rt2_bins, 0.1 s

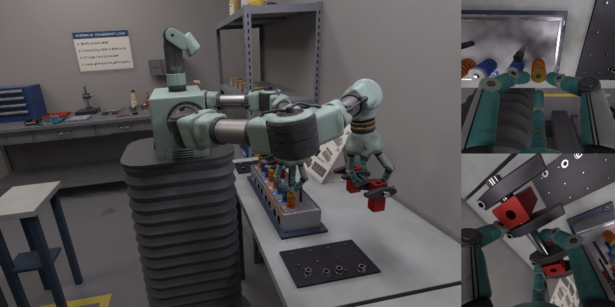R 518 -384 254, 14 -1 -99, -48 87 -7, 58, tips 0 -48 146, 9 7 146, -44 27 146. L 376 -187 164, 0 0 -100, 50 -86 0, 28, tips 0 22 145, 20 -11 145, -18 -10 145. Base. Camera 34 -1056 625, 15 93 -34, 98 -18 -6

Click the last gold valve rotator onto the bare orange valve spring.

0 128 128 128 128 128 128 178 128 128 128 128 128 128 128 128 128 128 143 134 128 128 140 192 128 129 128 129 128 128 127 128 128 128 128 128
